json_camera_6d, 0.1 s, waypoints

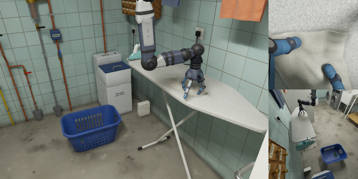R 348 8 1181, 3 88 47, -82 -25 51, 61, tips 0 -37 146, 114 0 129, 1 39 146, -114 0 129. Base. Camera 1466, -2 -88 -47
{"arm": {"position": [0.348, 0.008, 1.181], "rotation": [-0.572, 0.401, -0.715, -0.820, -0.251, 0.515], "gripper": 0.061, "thumb": [0.000, -0.037, 0.146], "index": [0.114, 0.000, 0.129], "middle": [0.001, 0.039, 0.146], "ring": [-0.114, 0.000, 0.129]}, "base": [0.000, 0.000, 0.000]}

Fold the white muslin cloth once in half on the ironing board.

{"arm": {"position": [0.361, 0.010, 1.179], "rotation": [-0.572, 0.401, -0.715, -0.819, -0.249, 0.516], "gripper": 0.061, "thumb": [0.000, -0.038, 0.146], "index": [0.115, 0.000, 0.129], "middle": [0.000, 0.038, 0.147], "ring": [-0.115, 0.000, 0.129]}, "base": [0.000, -0.001, 0.000]}
